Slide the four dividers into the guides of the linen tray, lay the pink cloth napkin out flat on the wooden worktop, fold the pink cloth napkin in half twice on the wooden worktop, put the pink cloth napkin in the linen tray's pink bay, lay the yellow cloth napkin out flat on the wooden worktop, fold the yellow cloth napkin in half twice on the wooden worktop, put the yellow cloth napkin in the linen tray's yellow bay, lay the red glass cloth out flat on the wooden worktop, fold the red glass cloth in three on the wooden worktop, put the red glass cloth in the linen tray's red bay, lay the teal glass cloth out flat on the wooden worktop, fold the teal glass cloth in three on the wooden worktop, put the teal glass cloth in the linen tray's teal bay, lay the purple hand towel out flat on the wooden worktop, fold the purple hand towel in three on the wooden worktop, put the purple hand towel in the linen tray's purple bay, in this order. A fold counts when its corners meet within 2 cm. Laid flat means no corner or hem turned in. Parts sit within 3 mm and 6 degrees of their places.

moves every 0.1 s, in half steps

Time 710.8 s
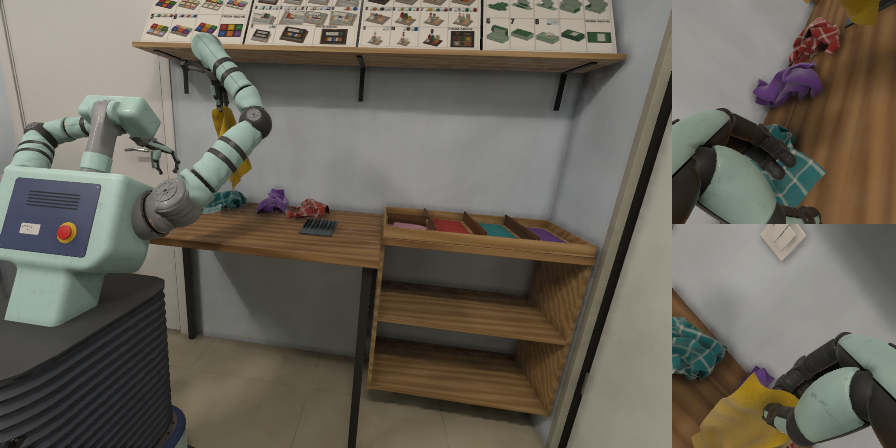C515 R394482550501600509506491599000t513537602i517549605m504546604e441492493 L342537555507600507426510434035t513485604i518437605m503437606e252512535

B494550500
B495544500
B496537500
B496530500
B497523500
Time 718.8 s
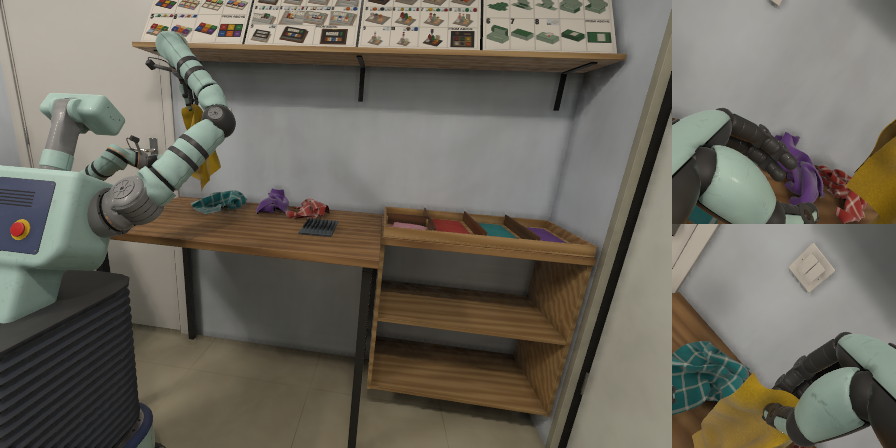C515 R371482551501600509506491599000t513537602i517549605m504546604e413492494 L358531559598520494494500400029t513481604i518439605m503439605e251561551

L539492489499516492500t501492499i500506499m500504499
L535496488501512494500t500501500i500499500m500501500
L531498490500508496500i500498500m500499500
L529496492500506496500
L527494491500506496500
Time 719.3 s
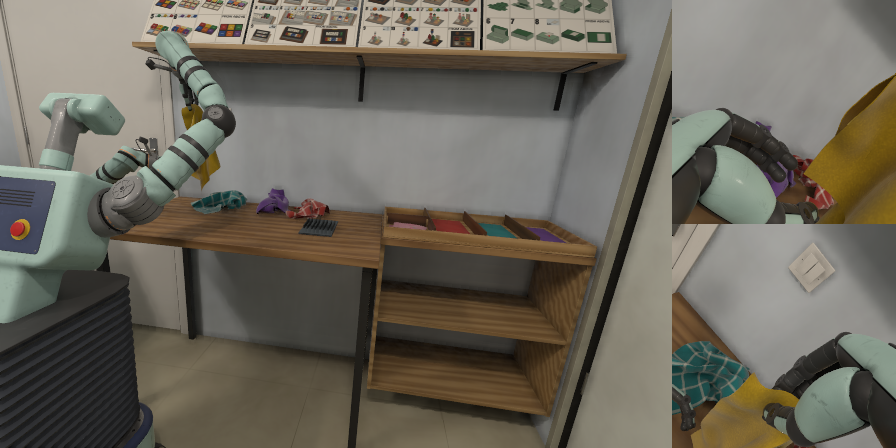C515 R371482551501600509506491599000t513537602i517549605m504546604e413492494 L367531557598515484484500401029t513481604i518440605m503440605e259564551

L523492489500504498500
L519490490500504498500
L515488490
L511486489
L507484491
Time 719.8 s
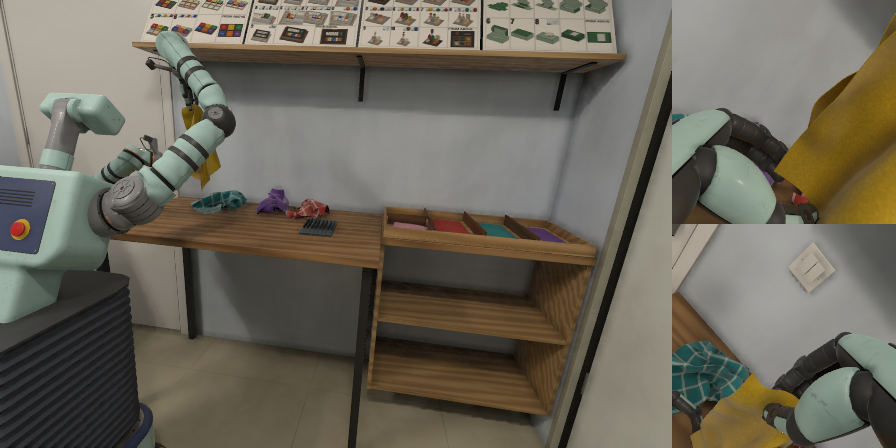C515 R371482551501600509506491599000t513537602i517549605m504546604e413492494 L372529554597514482482499402029t513482604i518440605m503440605e264563551

L503482494
L501482494
L501486494
L499490494
hold
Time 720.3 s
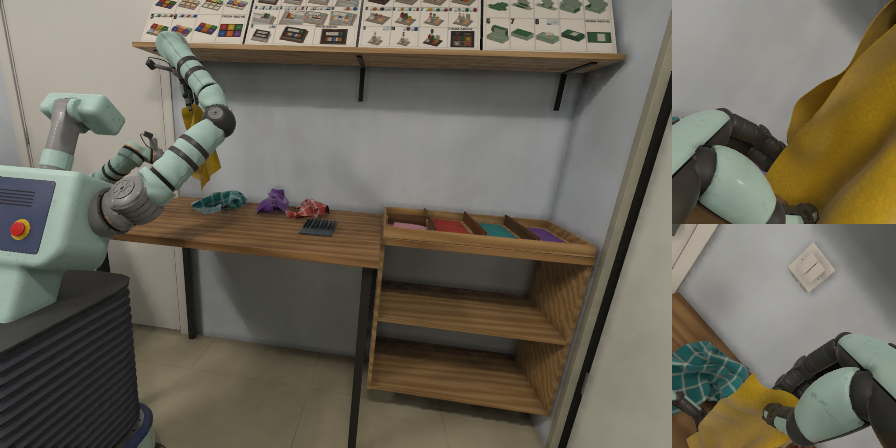C515 R371482551501600509506491599000t513537602i517549605m504546604e413492494 L373526553597514482482499402029t513482604i518440605m503440605e266560551

L498496498
hold
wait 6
L496496498502502500500t500499500i500501500m500501500
L496496500502506500500t501493499i500504499m500502499
L495496505500510500500t501486497i499508498m500505499
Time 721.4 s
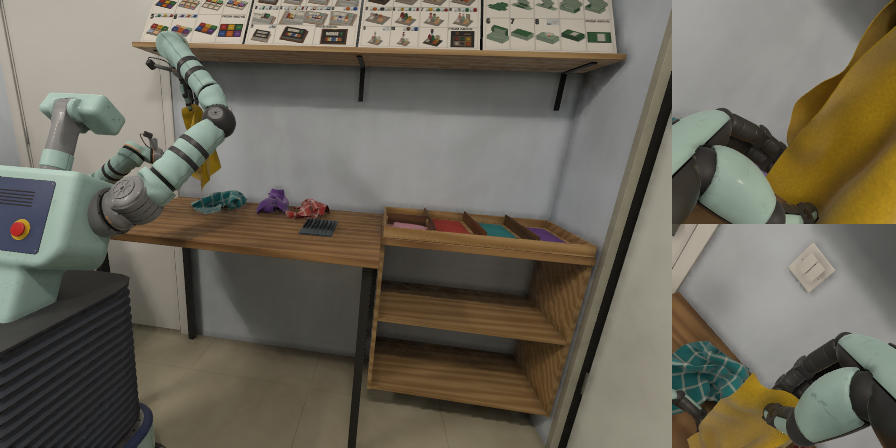C515 R371482551501600509506491599000t513537602i517549605m504546604e413492494 L373526554597514480480500402027t513480604i518441605m503440605e265560551

L495494507500512500500t502481495i499512497m500506498
L495496507500510500500t501485496m500506499e482494504
L497498504500506498500t499508503i501495502m500499501e486496502
L498498504t498508504i501496503m500501502e494500501
L500496504500502500500t499506503i501498502m500502501e498500500
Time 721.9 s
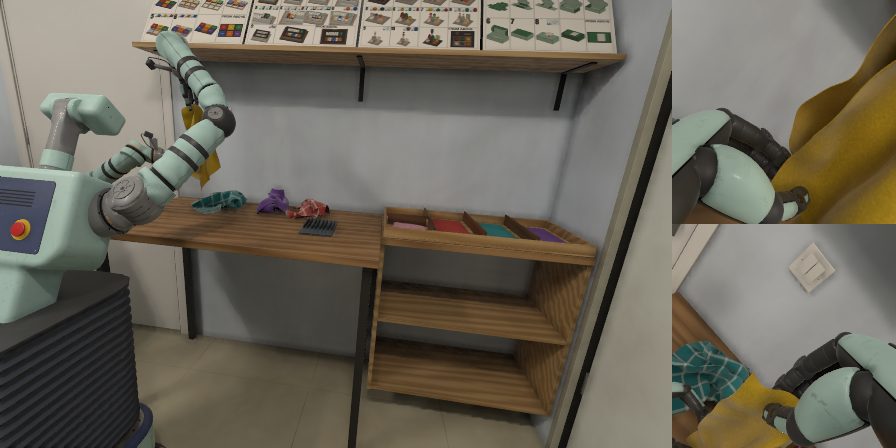C515 R371482551501600509506491599000t513537602i517549605m504546604e413492494 L372526556595514473473500404013t513471603i518446605m503445605e262559552

Lt500499501i500503500m500504500
Li500504500m500505500
Lt500494498i500503499m500501499
Lt500499500i500501500m500501500
Lt500498500i500501500m500501500
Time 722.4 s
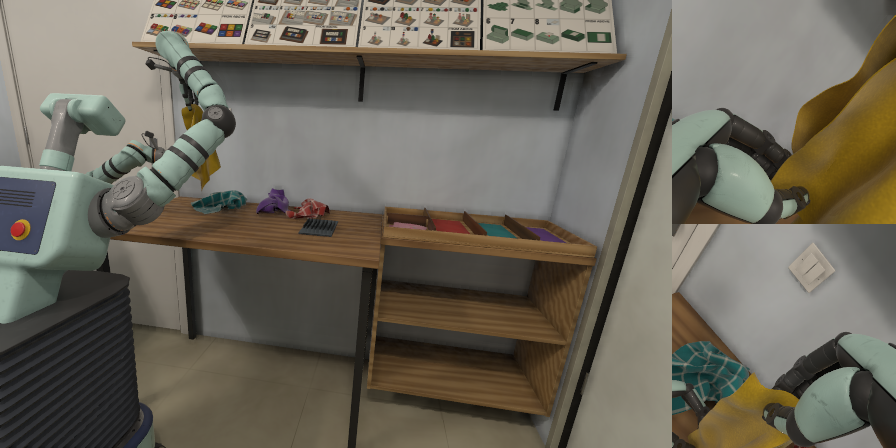C515 R371482551501600509506491599000t513537602i517549605m504546604e413492494 L372526556595514473472500404006t513468603i518450604m503449604e262559552

Lt501494498i500504499m500503500
Lt500498501i500503501m500504501
Lt500499501i500503501m500504501
Lt499500501i500503500m500504500
Lt499497501i500506500m500506500
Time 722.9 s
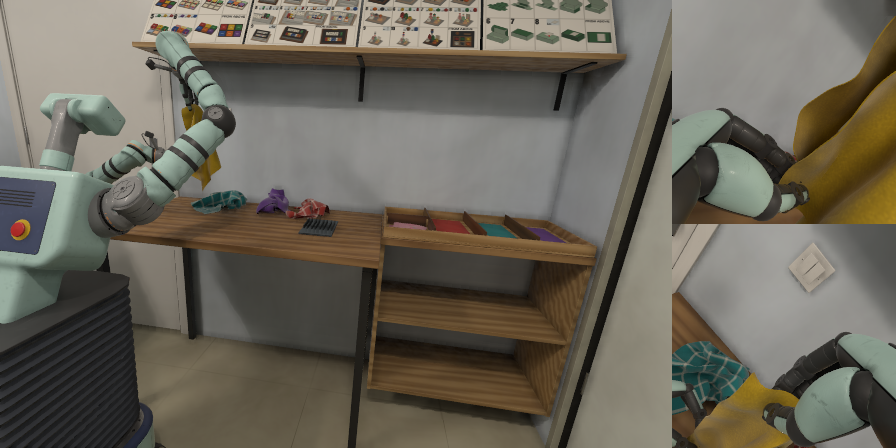C515 R371482551501600509506491599000t513537602i517549605m504546604e413492494 L373526556595514473472500404000t513466604i518453606m503454606e262559552

Lt500496501m500506500
Lt500494500i500506499m500506500
Lt501491498i499506498m500503499
Lt501481494i498512495m501506497
Lt503474490i497517492m501509495
